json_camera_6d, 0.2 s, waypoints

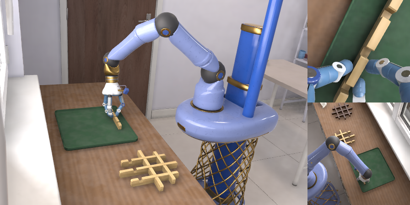R -193 53 1412, 0 99 17, -93 6 -37, 20, tips 0 -18 147, 15 9 146, -16 9 146. Base. Camera 1436, 10 -91 -40
{"arm": {"position": [-0.193, 0.053, 1.412], "rotation": [0.376, 0.153, -0.914, -0.926, 0.062, -0.371], "gripper": 0.020, "thumb": [0.000, -0.018, 0.147], "index": [0.015, 0.009, 0.146], "middle": [-0.016, 0.009, 0.146]}, "base": [0.000, 0.000, 0.000]}

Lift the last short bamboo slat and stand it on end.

{"arm": {"position": [-0.191, 0.037, 1.404], "rotation": [0.376, 0.154, -0.914, -0.926, 0.062, -0.371], "gripper": 0.000, "thumb": [0.000, -0.004, 0.140], "index": [0.001, 0.001, 0.138], "middle": [-0.001, 0.001, 0.138]}, "base": [0.000, 0.000, 0.000]}
